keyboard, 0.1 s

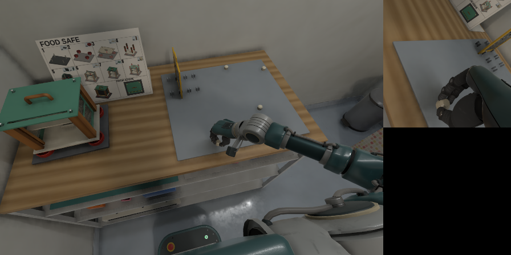R 107 654 344, 0 100 0, -74 0 67, 10, tips 16 34 124, 24 56 125, 6 60 126, -10 42 57, -22 41 52. Base. Head -13 58. Camera 704, 0 85 53, 100 0 0

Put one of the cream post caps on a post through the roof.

> r1 x9 thumb -1 1 -1 ring 0 1 -1
